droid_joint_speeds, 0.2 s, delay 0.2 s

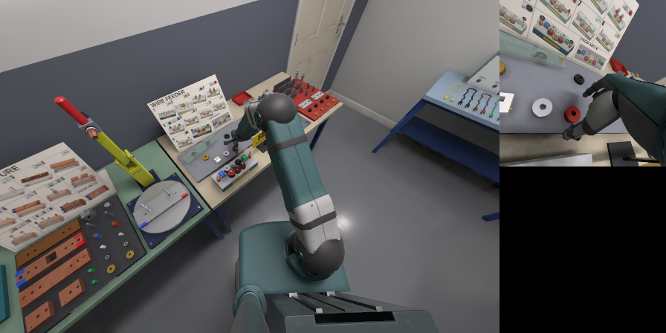R joints -21 50 96 -3 10, 641 240 55, -3 10 -99, 97 22 -1, 54, tips 15 1 125, 15 95 126, 6 44 74. Torso joints 716. Base. Head -2 57. Camera 10 171 804, 54 -1 -84, -3 -100 0

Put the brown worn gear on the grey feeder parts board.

[0.00, 0.00, 0.00, 0.00, 0.00, 0.26, 0.000, 0.000, 0.000, 0.000, 0.000, 0.000, 0.000, 0.000, 0.000, 0.000, 0.000, 0.000, 0.00, 0.00, 0.00]
